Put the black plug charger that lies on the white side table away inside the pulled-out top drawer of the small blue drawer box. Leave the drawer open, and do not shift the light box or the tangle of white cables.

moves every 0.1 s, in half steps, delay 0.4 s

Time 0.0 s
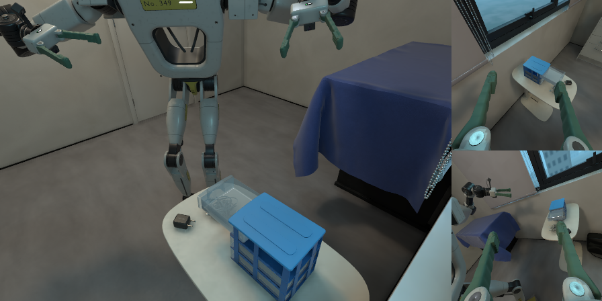C534 R397537450594520471466530411124e288543537 L557537425487550415405518525124e617524537

hold
L500508500
L497522499
L492546497500502500500
L486570493
L478588490499504503500
L469598486497506504496
L461600483497506504500
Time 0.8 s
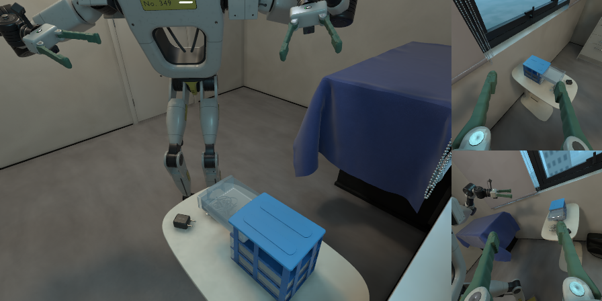C534 R397537450594520471466530411124e288543537 L556542424487551415405518526124e616527538

L451596481500506504493
L448586478
L448574478503498505500
L448566478505492506491e459578464
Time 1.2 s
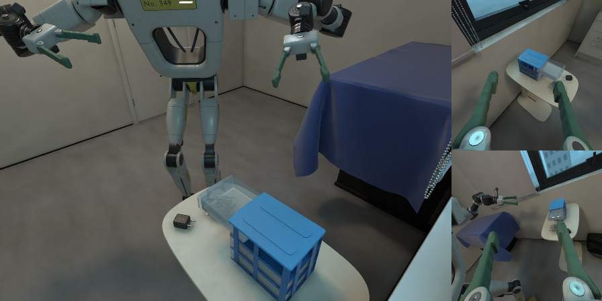C534 R397537450594520471466530411124e288543537 L550563421483550415406516528120e613540542

L444560475507488506500e447588452
L438556476507486506500
L432556472510482507492
L423556468512478507500
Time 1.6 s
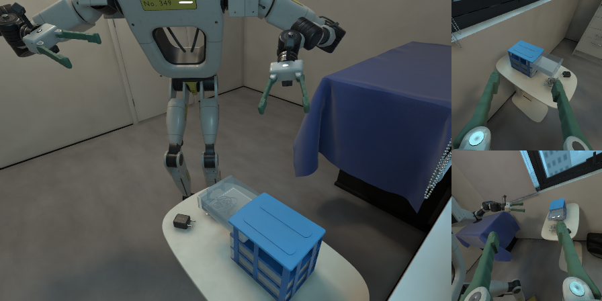C534 R397537450594520471466530411124e288543537 L539580417483552416405512527106e606554536

L413552466514474507491
L407546466516470506500
L406540464516468506490
L406536464516468506500
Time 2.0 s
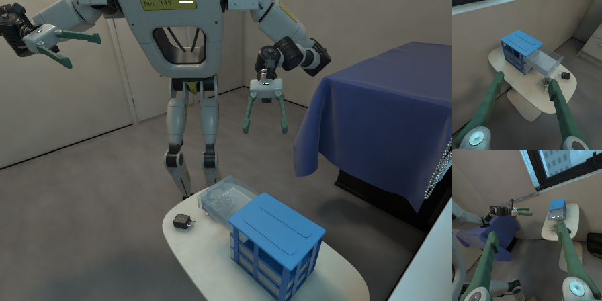C534 R397537450594520471466530411124e288543537 L524593410492557418401506514096e588575523

L404532465515468504500
L401526467516468506500
L400522465516468506500
L398522466515470504500
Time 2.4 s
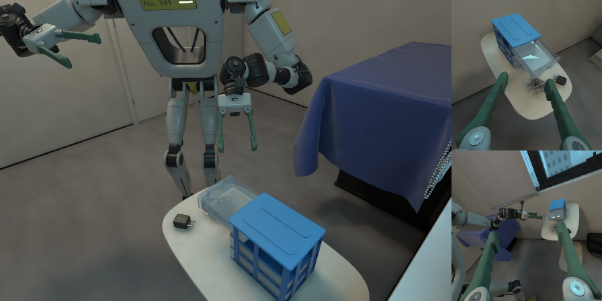C534 R397537450594520471466530411124e288543537 L503602402508566425400501491079e566583501

L403526464513472505500
L410536463511474506500
L421548464509480505500
L441556468506486504500
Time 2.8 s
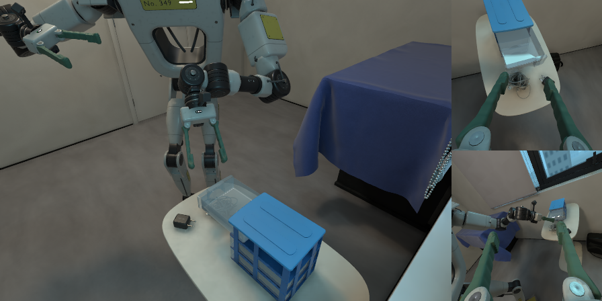C534 R397537450594520471466530411124e288543537 L481607394522575437406501467079e538581482

L464554475503492505500
L482540484500496504500
L494524492
hold
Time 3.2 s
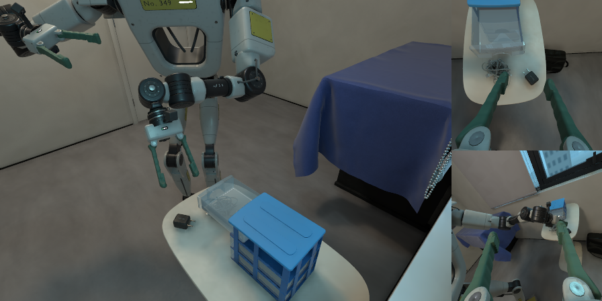C534 R397537450594520471466530411124e288543537 L464617386530580448413502451079e516574472

hold
L500502500
hold
L501506497
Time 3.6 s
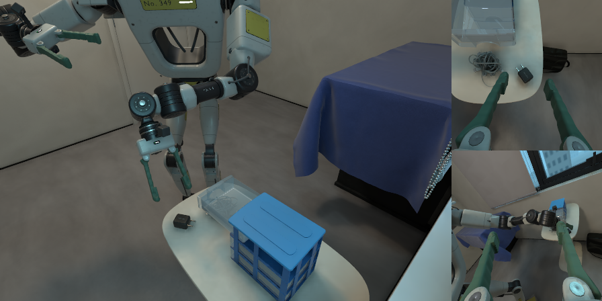C534 R397537450594520471466530411124e288543537 L462623384530580448414500450079e513572471

L504514494500502500500
L507528488
L511546481
L515556475
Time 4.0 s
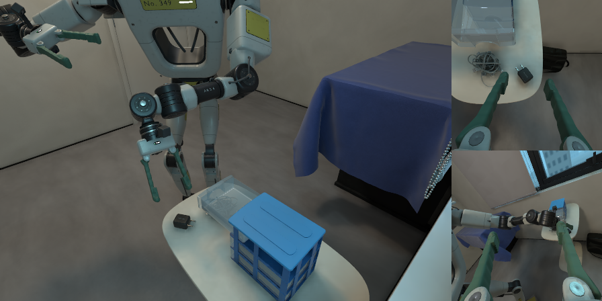C534 R397537450594520471466530411124e288543537 L462623384530580448413500450079e513572471

L515558475501502502500
L512550479501502502494
L510536484
L506522489500500500491
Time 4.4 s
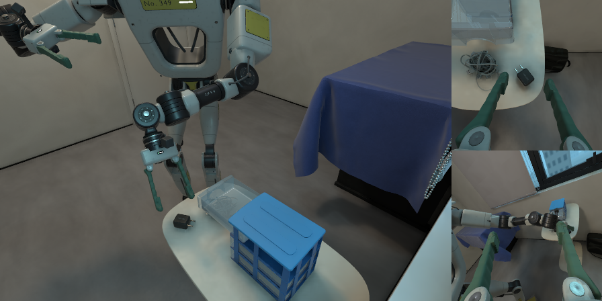C534 R397537450594520471466530411124e288543537 L464632380530580448413500450079e512571470

L504512494
L501506497
hold
hold
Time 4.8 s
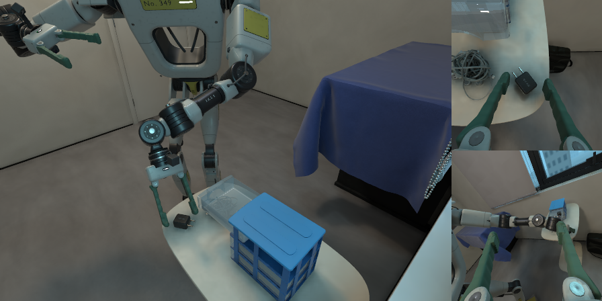C534 R397537450594520471466530411124e288543537 L466641376530581449413500451068e510570469

L500500500500500500460
L500500500500500500460
L500498500500500500460
L500498500500500500460
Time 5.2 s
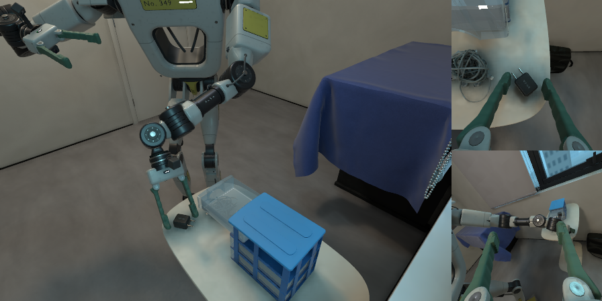C534 R397537450594520471466530411124e288543537 L467642376529581448413500451068e510570469

L500500500500500500490
L500500500500500500490
L500500500500500500490
hold
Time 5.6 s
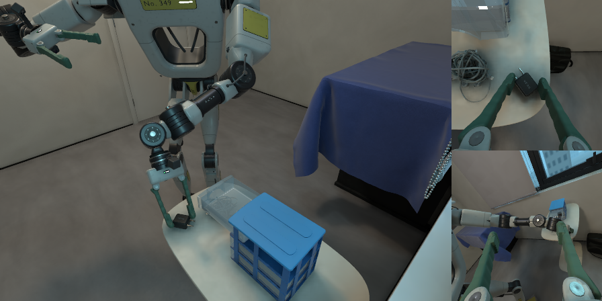C534 R397537450594520471466530411124e288543537 L467642376529581448413500451049e510570469

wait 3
L497494504
L494486507
L492472515
L489454523
L488432530500496500500
L490414531500492500500
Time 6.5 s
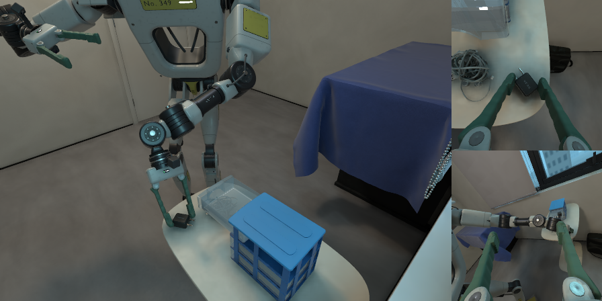C534 R397537450594520471466530411124e288543537 L466640376529581448413500451049e511570469

L503404521502488499500
L519406509503486501500
L541416494503486501500
L561426480502486499500
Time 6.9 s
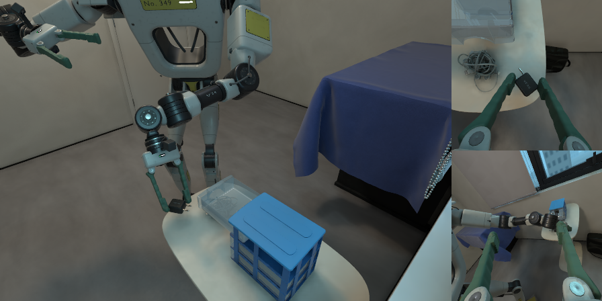C534 R397537450594520471466530411124e288543537 L464626382530580449414499449049e514572471

L577442471502486499500
L584460467502486499500
L589476465500488500500
L591488464500490500500
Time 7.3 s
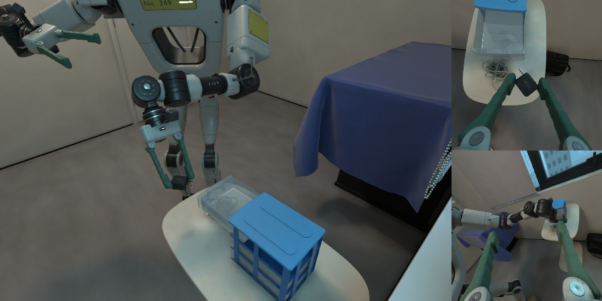C534 R397537450594520471466530411124e288543537 L472607382534582453419499441049e515571470

L582500468500492500500
L567506473500494500500
L547506482
L526504490
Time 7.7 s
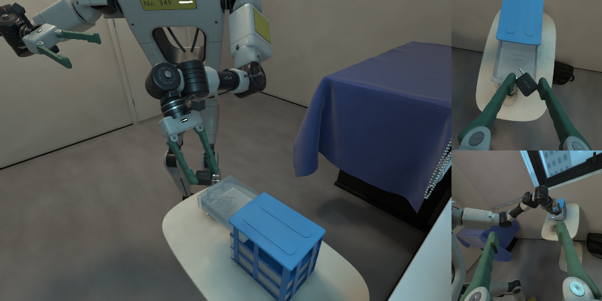C534 R397537450594520471466530411124e288543537 L491601374537582457425500434049e522569468

L512504497
hold
hold
L499512498
